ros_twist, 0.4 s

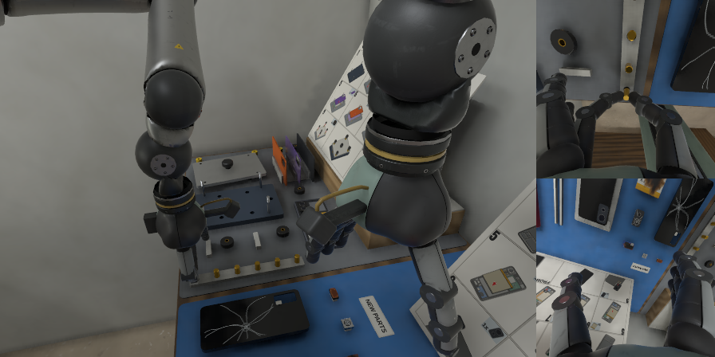R 398 -221 192, 0 0 -100, 0 100 0, 126, tips 0 -75 145, 23 74 147, 0 74 147, -23 74 147. L 287 68 32, 0 0 -100, -41 -91 0, 4, tips 0 13 144, 23 -86 141, 0 -9 146, -23 -86 141. Base. Camera 188 -349 464, 46 71 -53, 82 -57 -5

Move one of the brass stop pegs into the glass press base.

right_twist: {linear: {x: 0.000, y: 0.000, z: 0.000}, angular: {x: 0.00, y: 0.00, z: 0.00}}
right_gripper: {position: 0.126}
right_thumb: {thumb_x: 0.000, thumb_y: 0.000, thumb_z: 0.000}
right_index: {index_x: 0.000, index_y: 0.000, index_z: 0.000}
right_middle: {middle_x: 0.000, middle_y: 0.000, middle_z: 0.000}
right_ring: {ring_x: 0.000, ring_y: 0.000, ring_z: 0.000}
left_twist: {linear: {x: 0.019, y: 0.044, z: 0.109}, angular: {x: 0.00, y: 0.00, z: 0.25}}
left_gripper: {position: 0.000}
left_thumb: {thumb_x: 0.000, thumb_y: 0.000, thumb_z: 0.000}
left_index: {index_x: 0.000, index_y: 0.016, index_z: 0.006}
left_middle: {middle_x: 0.000, middle_y: 0.000, middle_z: 0.000}
left_ring: {ring_x: 0.000, ring_y: 0.016, ring_z: 0.006}
cmd_vel: {linear: {x: 0.000, y: 0.000}, angular: {z: 0.000}}
